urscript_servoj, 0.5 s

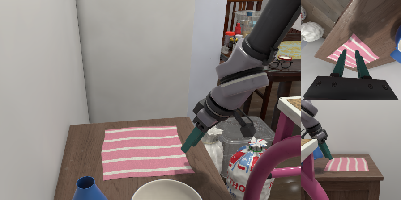R joints -113 50 -31 127 -16 -11 78, 331 404 877, 33 28 -90, -62 78 2, 28. Camera -235 589 1304, 88 -13 -45, -14 -99 0
servoj([-1.9668, 0.8737, -0.5461, 2.2168, -0.2742, -0.1845, 1.3593])
rq_move(166)

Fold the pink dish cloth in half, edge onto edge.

servoj([-2.0635, 1.0151, -0.6159, 2.2036, -0.1744, -0.3373, 1.3593])
